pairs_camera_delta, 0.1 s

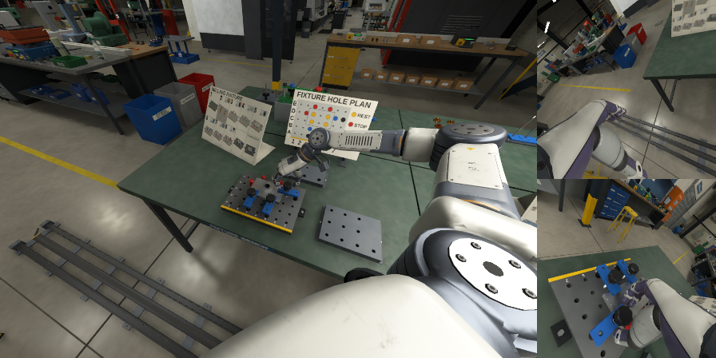R 74 24 710, 1 69 73, -100 7 -6, 45, tips 15 17 124, 24 76 125, 7 77 125, -10 40 66, -21 39 59. L -579 171 215, 0 69 73, 47 64 -61, 96, tips 15 12 123, 21 -106 124, 4 -106 125, -13 -107 122, -28 -104 102. Base. Head -28 47. Camera 1489, 0 -69 -73

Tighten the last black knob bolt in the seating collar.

R: position x=-1 y=+0 z=+0 rotation rx=+0.0 ry=-19.3 rz=-20.5 grip=+1 thumb thumb_x=+0 thumb_y=+0 thumb_z=+0 index index_x=+0 index_y=+0 index_z=+0 middle middle_x=+0 middle_y=+0 middle_z=+0 ring ring_x=+0 ring_y=+0 ring_z=+0 little little_x=+0 little_y=+0 little_z=-1 | L: position x=+0 y=-1 z=+0 | base forward=+0 left=+0 turn_left=+0.0
